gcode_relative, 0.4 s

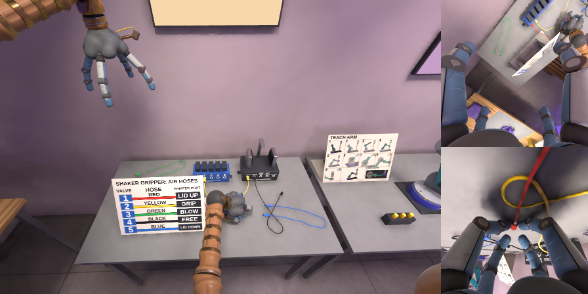R 605 -139 28, 28 -51 -82, 90 -17 41, 30, tips 0 -24 179, 25 0 179, 0 25 179, -25 0 178. L 765 337 657, 0 0 -100, 0 -100 0, 195, tips 0 110 179, 110 0 179, 0 -110 179, -110 0 179. Base. Camera 119 1 964, 72 -3 -69, -4 -100 0

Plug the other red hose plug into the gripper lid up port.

T1 G91 G1 X-0.6 Y-0.2 Z-7.7 A0.0 B0.0 C0.0 S20.0
T1 M100 (thumb) 0.0 7.8 -1.2
T1 M100 (index) -5.2 0.1 -0.1
T1 M100 (middle) 0.0 -5.1 0.0
T1 M100 (ring) 3.6 0.0 0.0
